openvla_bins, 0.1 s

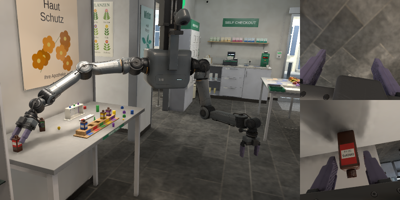R -695 208 1273, -27 84 -47, 94 11 -33, 52. L 633 346 1552, -3 97 24, -97 3 -25, 94. Base. Camera 1473, 3 -97 -24

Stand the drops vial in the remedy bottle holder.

128 128 128 128 128 128 34 128 128 128 128 128 128 255 128 128 128
